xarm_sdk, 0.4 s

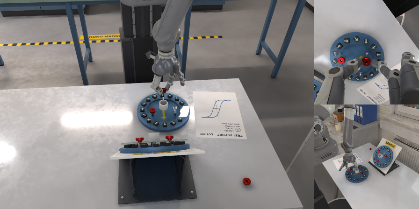R 291 36 839, -1 -1 -100, -57 82 0, 21, tips 0 -24 176, 30 106 172, 0 21 178, -30 94 177. Base. Camera 1176 -184 1600, -71 15 -69, 20 98 1
arm.set_servo_cartesian([290.7, 35.8, 838.6, 180.0, -0.8, -145.5])
arm.set_gripper_position(118)
arm.move_thumb(0.0, -23.7, 175.8)
arm.move_index(30.3, 105.9, 171.7)
arm.move_middle(0.0, 20.8, 177.9)
arm.move_ring(-30.3, 94.3, 176.7)
base.move(0.0, 0.0, 0.0)

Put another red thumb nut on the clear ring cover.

arm.set_servo_cartesian([285.0, 34.0, 812.9, 180.0, -0.8, -143.6])
arm.set_gripper_position(36)
arm.move_thumb(0.0, -17.2, 173.0)
arm.move_index(30.3, 108.0, 170.7)
arm.move_middle(0.0, 11.2, 174.7)
arm.move_ring(-30.3, 94.2, 176.8)
base.move(0.1, 0.0, 0.0)
